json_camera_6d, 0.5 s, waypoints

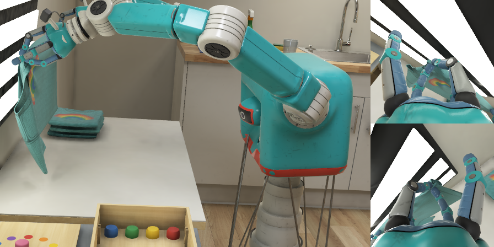R -392 -286 1663, -91 40 10, 41 87 26, 0, tips 0 -8 121, 75 0 121, 0 5 119, -75 0 122. L -382 -160 1273, -91 42 9, -42 -86 -27, 0, tips 0 7 121, 75 0 122, 0 -4 119, -75 0 122. Base. Camera 1343, 8 -96 -28
{"right": {"position": [-0.392, -0.286, 1.663], "rotation": [-0.021, -0.282, 0.959, 0.412, 0.872, 0.265], "gripper": 0.000, "thumb": [0.000, -0.008, 0.121], "index": [0.075, 0.000, 0.121], "middle": [0.000, 0.005, 0.119], "ring": [-0.075, 0.000, 0.122]}, "left": {"position": [-0.382, -0.160, 1.273], "rotation": [0.036, 0.281, -0.959, -0.424, -0.865, -0.269], "gripper": 0.000, "thumb": [0.000, 0.007, 0.121], "index": [0.075, 0.000, 0.122], "middle": [0.000, -0.004, 0.119], "ring": [-0.075, 0.000, 0.122]}, "base": [0.000, 0.000, 0.000]}

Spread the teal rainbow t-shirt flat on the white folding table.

{"right": {"position": [-0.431, -0.278, 1.650], "rotation": [-0.067, -0.286, 0.956, 0.301, 0.908, 0.292], "gripper": 0.000, "thumb": [0.000, 0.015, 0.102], "index": [0.075, 0.000, 0.121], "middle": [0.000, -0.024, 0.092], "ring": [-0.076, 0.000, 0.122]}, "left": {"position": [-0.402, -0.150, 1.261], "rotation": [0.083, 0.279, -0.957, -0.320, -0.902, -0.290], "gripper": 0.000, "thumb": [0.000, -0.016, 0.102], "index": [0.075, 0.000, 0.122], "middle": [0.000, 0.025, 0.091], "ring": [-0.075, 0.000, 0.122]}, "base": [0.000, 0.000, 0.000]}
